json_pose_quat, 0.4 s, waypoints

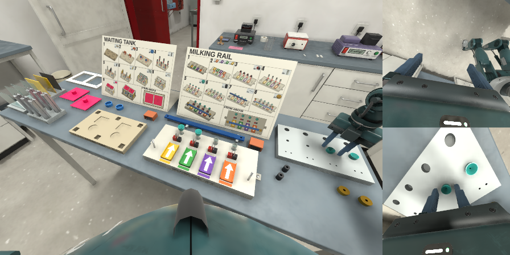R 432 -511 43, 0 0 -100, -79 -62 0, 39. L 217 471 206, 0 0 -100, -19 -98 0, 110. Base. Head 0 45. Camera 110 0 472, 70 0 -71, 0 -100 0
{"right": {"position": [0.432, -0.511, 0.043], "rotation": [0.001, -0.899, 0.437, -0.001], "gripper": 0.039}, "left": {"position": [0.217, 0.471, 0.206], "rotation": [0.001, -0.995, 0.096, 0.002], "gripper": 0.110}, "base": [0.000, 0.000, 0.000], "head": [-0.002, 0.791]}

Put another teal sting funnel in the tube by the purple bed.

{"right": {"position": [0.430, -0.510, 0.035]}}
